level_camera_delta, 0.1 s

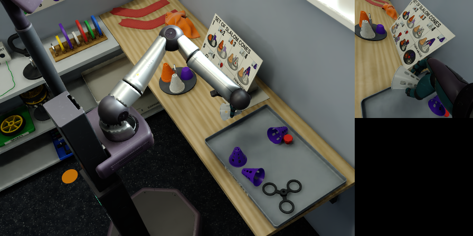R 43 1278 1097, -20 98 7, 32 0 95, 43, tips 15 14 124, 23 75 125, 7 70 126, -10 41 61, -21 40 55. Base. Camera 1434, -12 76 64, 99 16 0

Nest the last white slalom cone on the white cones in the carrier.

R471489530495487483485t500505500i500498500m500496499r500500500l500500500
